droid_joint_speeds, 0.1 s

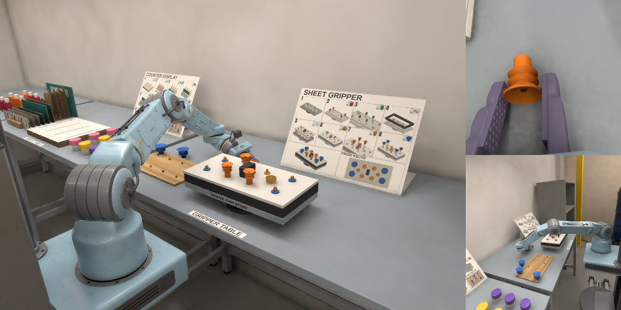R joints -34 74 -24 57 -63 96 -83, 678 102 866, 1 -89 -46, -100 -1 0, 31. Torso joints 530. Base. Camera -243 -644 1370, 69 62 -37, 66 -75 -4

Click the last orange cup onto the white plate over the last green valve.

[0.02, 0.03, -0.01, -0.06, 0.00, 0.03, -0.04, 0.70, 0.000, 0.000, 0.000, 0.00]
